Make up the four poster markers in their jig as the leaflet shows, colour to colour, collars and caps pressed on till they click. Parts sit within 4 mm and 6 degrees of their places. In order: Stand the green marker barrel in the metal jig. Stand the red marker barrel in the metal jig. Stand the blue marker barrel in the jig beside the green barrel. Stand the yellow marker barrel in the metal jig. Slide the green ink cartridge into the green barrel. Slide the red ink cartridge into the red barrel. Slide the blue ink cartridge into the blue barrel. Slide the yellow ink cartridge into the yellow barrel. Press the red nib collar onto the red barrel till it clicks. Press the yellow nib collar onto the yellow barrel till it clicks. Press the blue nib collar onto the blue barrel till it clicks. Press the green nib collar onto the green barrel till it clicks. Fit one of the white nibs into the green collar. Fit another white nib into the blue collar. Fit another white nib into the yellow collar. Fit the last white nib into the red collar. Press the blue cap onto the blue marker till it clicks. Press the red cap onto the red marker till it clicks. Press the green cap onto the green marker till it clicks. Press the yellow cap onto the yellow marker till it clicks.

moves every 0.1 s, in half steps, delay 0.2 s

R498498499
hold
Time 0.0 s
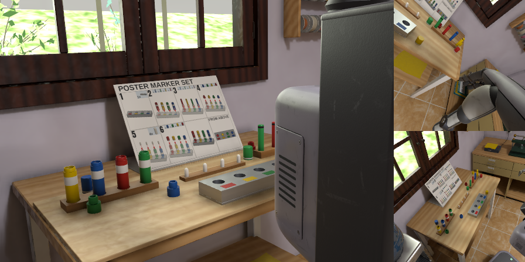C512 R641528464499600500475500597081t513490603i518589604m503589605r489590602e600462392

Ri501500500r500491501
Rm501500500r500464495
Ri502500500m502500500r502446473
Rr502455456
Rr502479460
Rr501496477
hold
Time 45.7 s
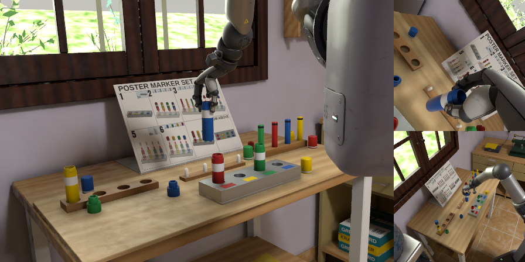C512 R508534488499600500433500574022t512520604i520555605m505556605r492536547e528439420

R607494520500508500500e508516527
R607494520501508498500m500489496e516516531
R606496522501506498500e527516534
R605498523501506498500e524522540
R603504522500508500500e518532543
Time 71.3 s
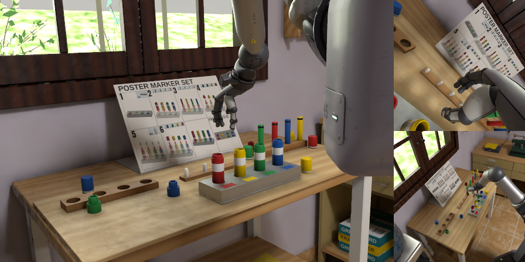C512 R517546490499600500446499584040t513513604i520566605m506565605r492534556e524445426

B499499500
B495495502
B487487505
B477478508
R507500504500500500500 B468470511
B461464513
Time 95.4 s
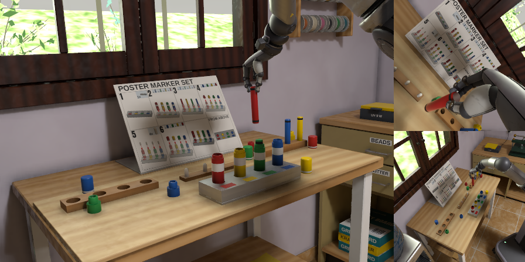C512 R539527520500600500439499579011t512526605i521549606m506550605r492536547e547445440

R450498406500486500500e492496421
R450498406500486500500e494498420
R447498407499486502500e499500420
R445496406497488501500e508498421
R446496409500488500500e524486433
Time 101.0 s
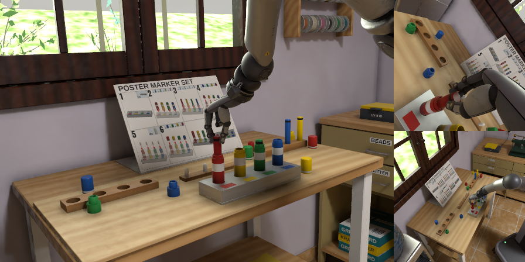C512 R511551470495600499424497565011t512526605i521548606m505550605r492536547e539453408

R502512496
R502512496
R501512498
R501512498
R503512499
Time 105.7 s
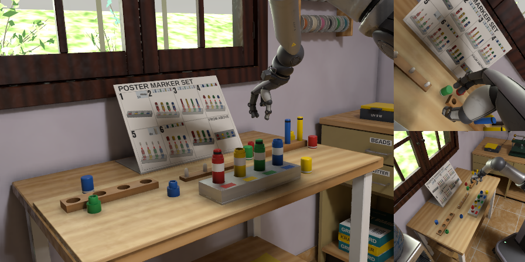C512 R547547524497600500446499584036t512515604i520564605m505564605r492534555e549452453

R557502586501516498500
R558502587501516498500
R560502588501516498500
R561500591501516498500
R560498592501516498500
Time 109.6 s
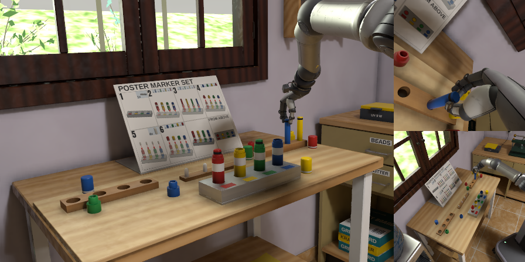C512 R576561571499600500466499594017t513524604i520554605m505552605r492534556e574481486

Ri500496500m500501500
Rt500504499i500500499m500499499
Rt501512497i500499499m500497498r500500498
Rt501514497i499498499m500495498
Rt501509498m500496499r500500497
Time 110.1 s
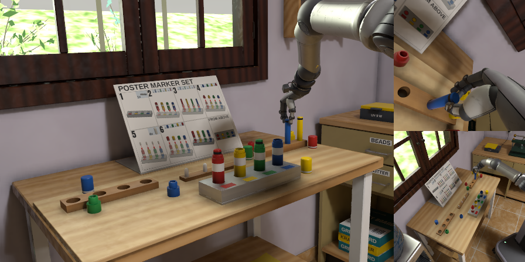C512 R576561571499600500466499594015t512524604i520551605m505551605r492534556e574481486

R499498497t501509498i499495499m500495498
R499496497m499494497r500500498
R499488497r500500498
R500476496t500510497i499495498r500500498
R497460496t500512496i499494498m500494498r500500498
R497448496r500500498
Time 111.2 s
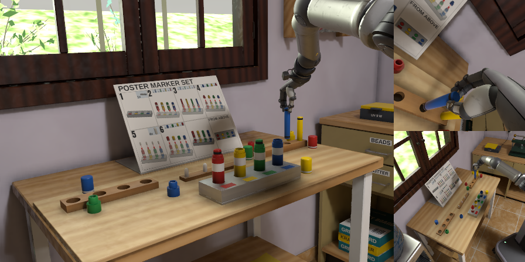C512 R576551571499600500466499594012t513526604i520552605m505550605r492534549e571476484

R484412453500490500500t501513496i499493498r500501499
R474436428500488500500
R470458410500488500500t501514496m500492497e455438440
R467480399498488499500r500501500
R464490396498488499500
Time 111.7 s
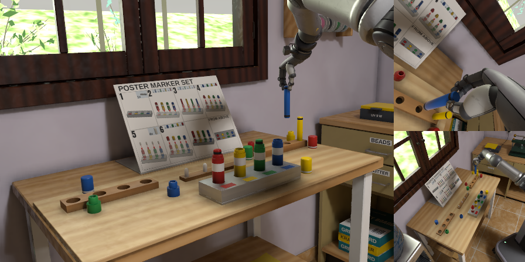C512 R574531565499600501462499592012t513526604i520551605m505550605r492536547e564464477

R464496393498488499500
R464498391498488499500e467454429
R467496390498486499500e470458428
R468494393498486499500e473462427
R467492395498486499500e475466426
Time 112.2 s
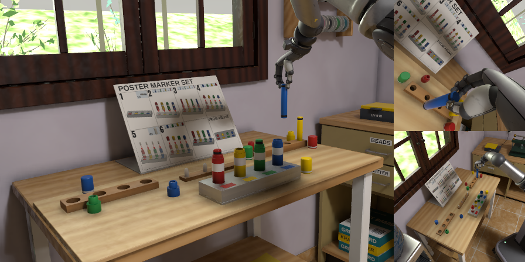C512 R567528543499600501454499589012t513526604i520551605m506550605r492536547e556452461

R465494398498488499500e479472424
R464496400499488502500e480476422
R466496401499488502500
R469494409500490500500
R473494418498492499500
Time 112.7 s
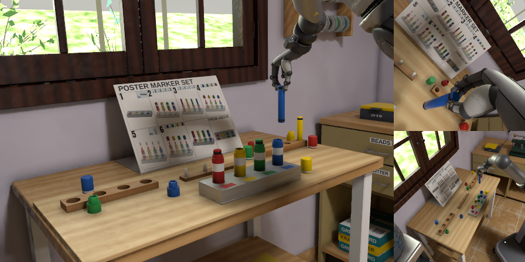C512 R561527523500600501446499584012t513526604i520551605m506550605r492536547e551445444

R478500430498494499500
R480510442
R487520460
R491526475
R496526487
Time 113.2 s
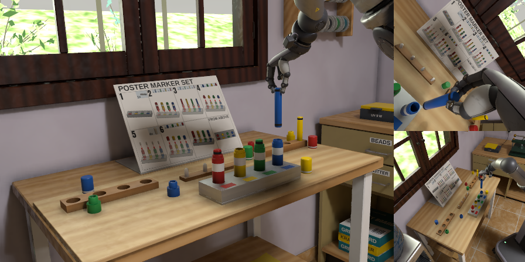C512 R554527504499600500441499581012t513526604i520551605m506550605r492536547e549442429

R499522493
R500514496
hold
hold
hold
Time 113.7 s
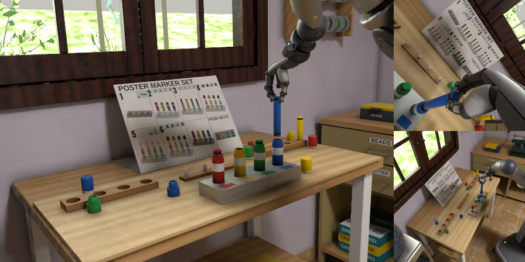C512 R553532500500600500441500581012t513526604i520551605m506550605r492536547e547443429

R501500498
R503504499504500500500
R503508499506500501500
R504510497506500501500
R504512497
R504512497
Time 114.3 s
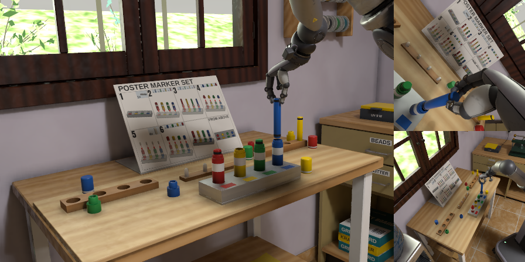C512 R553533501499600501441499581012t513526604i520551605m506550605r492536547e546444430

R503512499
R501510498
R501510498
R501510498
R501512498
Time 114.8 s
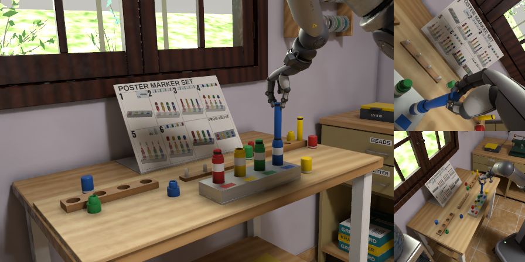C512 R554536501499600503441497581012t513526604i520551605m506550605r492536547e545446431

R500512500
R502512501
R501512498
R502512496
R500512496
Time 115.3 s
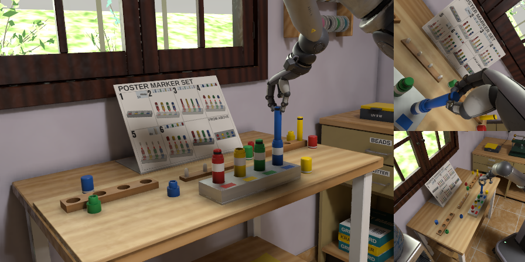C512 R554538501499600503441497581012t513526604i520551605m506550605r492536547e543448433

R499512497
R499512497
R499512497
R501512498t502514495m499491496
R501512498
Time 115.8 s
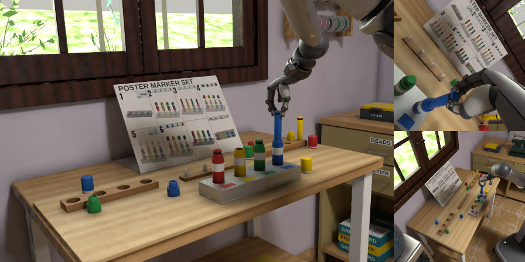C512 R554542501499600503441497581012t513526604i520551605m506550605r492536547e542450435

R500512500
R500512500
R501512498
R501512498
R501512498
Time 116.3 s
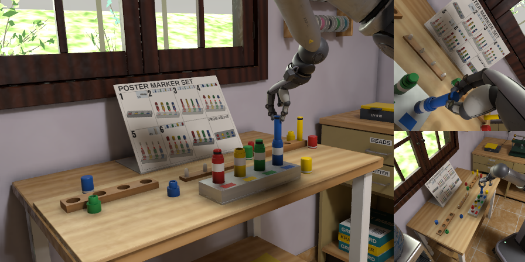C512 R554545501499600503441497581012t514526604i520551605m505549605r492536547e541452436

R501512498
R501510498
R501510498
R501512498
R502512496
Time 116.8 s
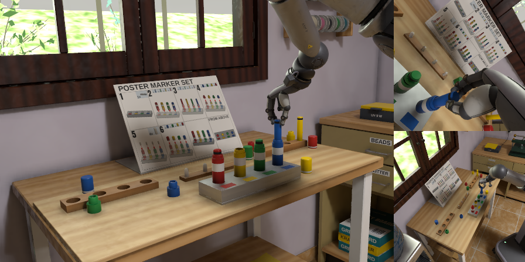C512 R554548501499600503441497581012t514526604i520551605m505549605r492536547e540454438

R502512496
R499512497
R499512497
R499512497t500514496m499492496
R499512497
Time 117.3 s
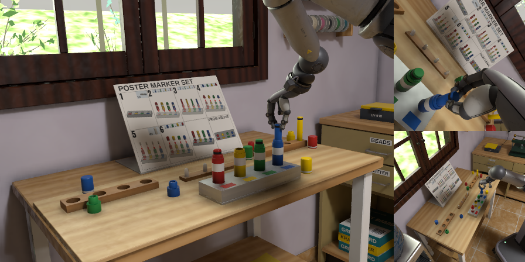C512 R554551501499600503441497581012t514526604i520551605m505549605r492536547e539457440

R501512498
R501512498
R502512496
R502512496
R502512496
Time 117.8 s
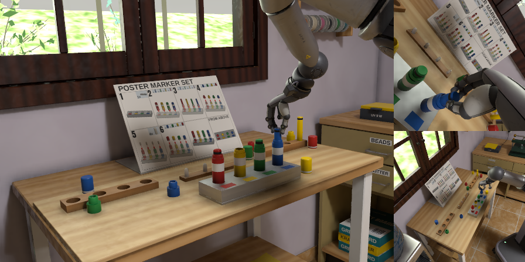C512 R554554501499600503441497581011t513526604i520551605m504549605r492536547e538459441

R502512496
R501510498
R501506498
Rt499514496
hold
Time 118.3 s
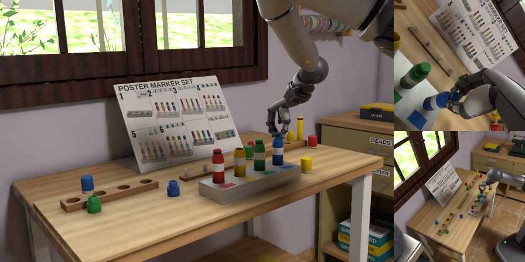C512 R554557501499600503441497581011t513526604i520551605m504549605r492536547e537462442

hold
Rt500507498i499497499m500496498
Rt501500500i500501500m500499500
Rt501499500i500502500m500501500
Rt501498500i500503500m500503500
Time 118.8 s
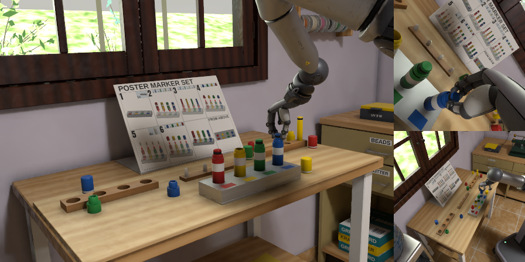C512 R554557501499600503441497581012t512526604i520551605m504549605r492536547e537462442

Rt500497500i500504500m500504500
Rt500492500i500508500m500510500r500499502
Rt500492500i500509500m500511500r500498505
Rm501509500r500498506
Rr500498505
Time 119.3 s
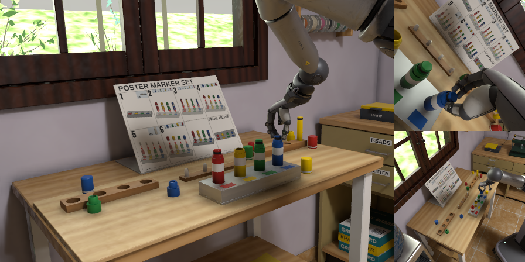C512 R554557501499600503441497581019t513523605i520555605m504553605r492536547e537462442

Rr500499504
hold
hold
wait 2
R499488497
R498474499
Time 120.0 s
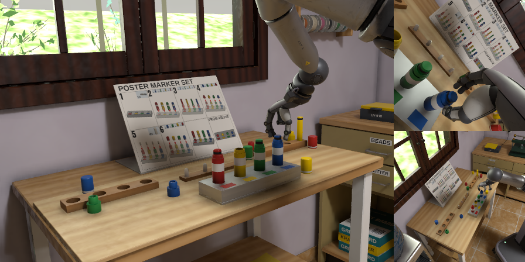C512 R554557501499600503441497581035t513515605i520563605m505563605r492534555e537462442

R499454502
R503442511
R517450536500504500500
R530466563500508500500
R539484581498512499500
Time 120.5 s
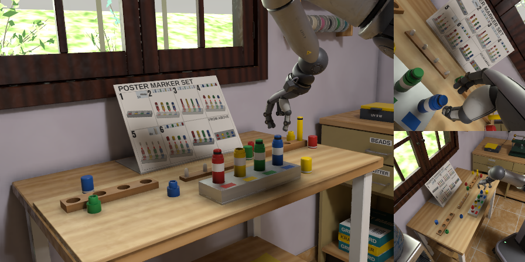C512 R554550502499600503441497581035t513515605i520563605m505563605r492534555e538457440

R545496587498514499500
R544500588500514500500
R544500588500514500500
R544500588500514500500
R544502588500516500500
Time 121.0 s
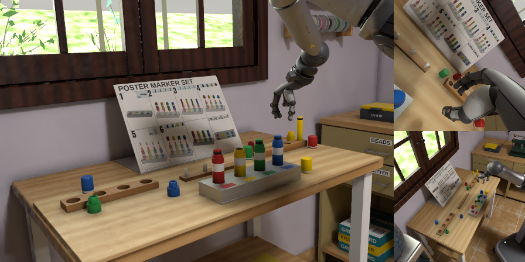C512 R562547520499600502448498585035t513515605i520563605m505563605r492534555e544457452

R543502590500516500500
R544504593500514500500
R544502593500514500500
R542502592500514500500
R544500593500514500500
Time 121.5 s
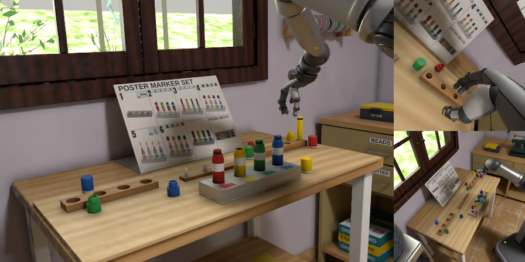C512 R571548540499600501458499591035t513515605i520563605m505563605r492534555e552462466

R544500593502514501500
R545500591502514501500
R545500591500514500500
R544500588500514500500
R540502587501514498500
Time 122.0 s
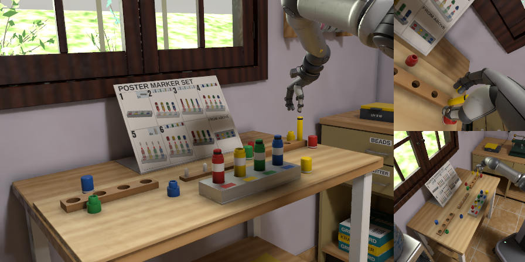C512 R580549561499600500468500595035t513515605i520563605m505563605r492534555e562471478

R534508577
R530514563502506501500
R522522541
R513528523502502501500
R504526509
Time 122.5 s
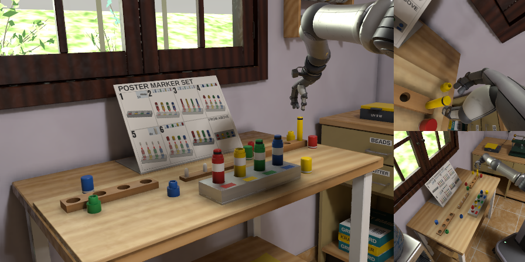C512 R588551578500600499475501597035t513515605i520563605m505563605r492534555e576484488

R500520500
R497512496
hold
hold
hold
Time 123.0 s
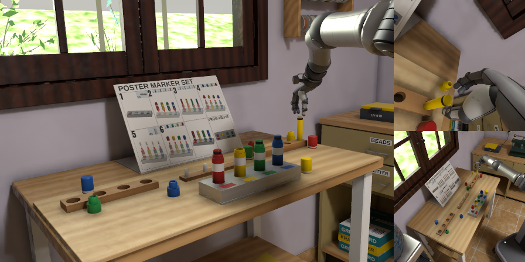C512 R589556581499600500475500597035t513515605i520563605m505563605r492534555e582489489

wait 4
R498496495
hold
hold
hold
R499506497t500501500
R502514496t500506499i500498500m500498499
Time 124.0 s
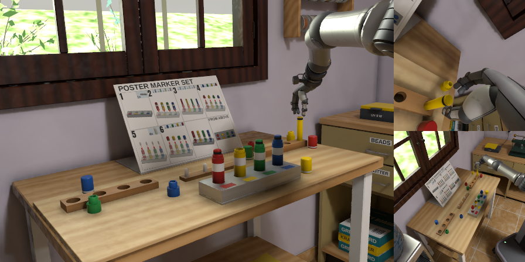C512 R589556580499600500475500597035t513515605i520563605m505563605r492534555e582489489

R502520496t500502500m500498500
R501520498t500505499i500498500m500498500
R499518497t500498500
R499514497
hold
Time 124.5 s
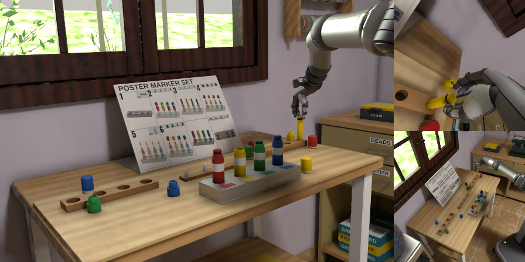C512 R589559580499600500475500597030t513519604i520562605m505562605r492534555e583491490

hold
hold
hold
Rt500504500i500496500m500495500
hold
Rt500504500i500496500
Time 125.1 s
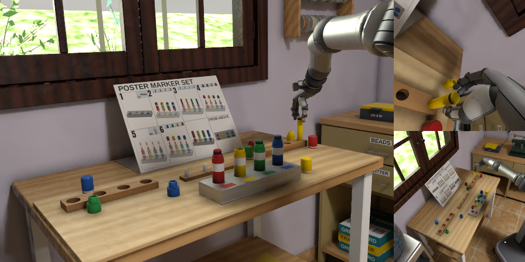C512 R589561581499600500475500597031t513517604i520561605m505561605r492534555e585492490

Rt500503500i500496500m500495500
Rt500503500i500496500
Rt500503500i500496500m500495500
Rt499503500i500496500m500495500
Rt499503500i500496500m500495500
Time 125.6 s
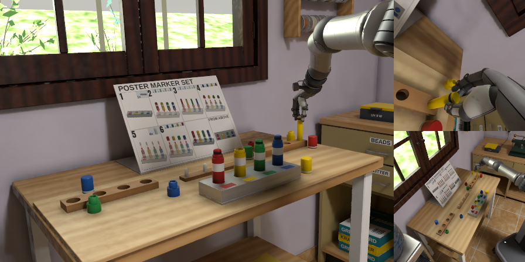C512 R589561581499600500475500597019t513522604i520555605m505553605r492534555e585492490

Rt500501500i500495500m500495500
Rt500499500i500495500m500501500
R500498496t500503499i500499499m500498499
Rt501510498i499498499m500496498r500500499
Rt501514496i499497498m500494497r500500497
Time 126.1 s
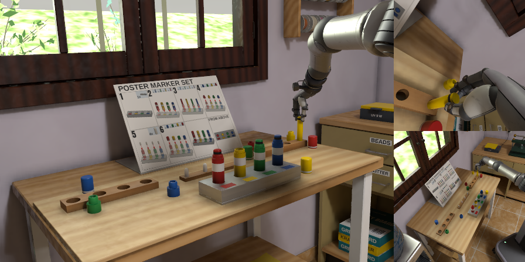C512 R589561581499600500475500597015t513522605i520549606m505550606r492534555e585492490

Rt501512497m500495498
Ri499495498
Rm499494498r500500498
Rr500500498
Rr500500498
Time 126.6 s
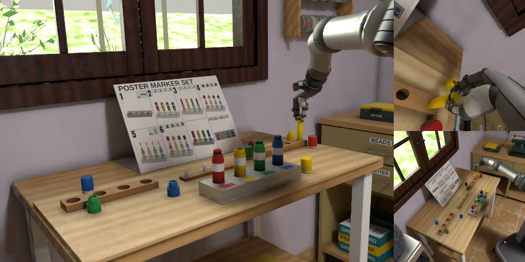C512 R589561580499600500475500597013t513525604i520550605m506550605r492534552e585492490

hold
Rr500500498
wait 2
Rt500511497r500501499
R497492496
R497480496
R496466498e521462499
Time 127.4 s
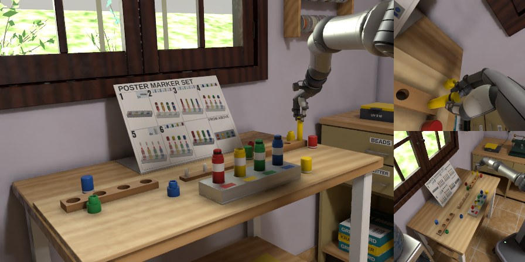C512 R589561580499600500475500597012t513525604i520550605m505549605r492534549e585492490

R497454496r500501499e518454500
R500442496
R503432495
R500416496
R497406492
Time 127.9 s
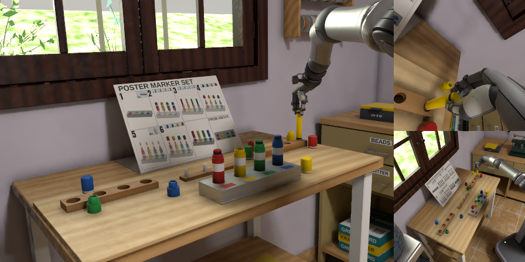C512 R589555580499600500475500597012t513525604i520550605m505549605r492535547e586485490

R489402478
R477406461500498500500
R462422444501494498500
R450446427501488498500t499511497m500494497r500501499
R444468417500486500500t499513497i499494499m500493497
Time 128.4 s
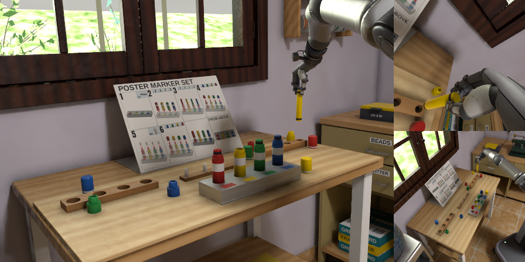C512 R588536578499600500475500597012t513525604i520550605m505549605r492535547e580473486

R444484409498484499500t500514496i499494498m500492496e457430444
R444492408498484499500t500515495i499493498
R446494409498484499500
R446494409498484499500i499494498
R443494407497484501500
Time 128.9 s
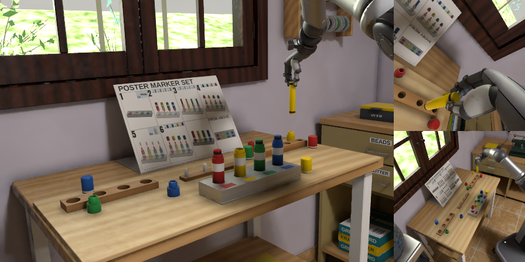C512 R577528561500600501466499594012t512525604i520550605m505549605r492536546e570455474

R441496406498484499500e481454438
R437498404500486500500e482458436
R437498404500486500500e485462438
R438498407500484500500e489464440
R441498410497484501500
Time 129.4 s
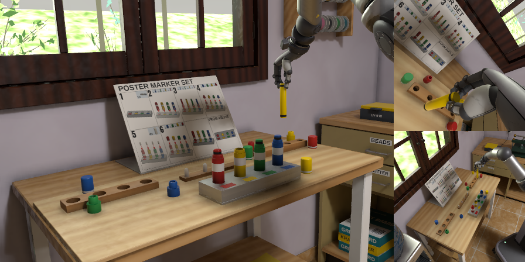C512 R564528541500600501455499589012t512525604i520550605m505549605r492536546e566443460

R443498411497484501500
R444496409498484499500
R443494407500484500500e488478433
R445494406500484500500e467490424
R444496408500484500500e464498422
